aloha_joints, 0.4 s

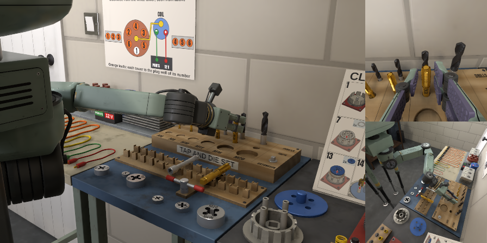R joints -64 94 90 128 155 62 -82, 834 -12 98, 93 -4 -36, -4 -100 0, 27. Torso joints 617. Base. Camera -40 -521 416, 75 59 -30, 62 -78 1
[-1.112, 1.646, 1.578, 2.233, 2.701, 1.091, -1.431, 0.22, 0.617, 0.000, 0.000, 0.000]

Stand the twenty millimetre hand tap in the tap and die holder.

[-1.143, 1.684, 1.537, 2.280, 2.586, 1.115, -1.408, 0.22, 0.617, 0.000, 0.000, 0.000]
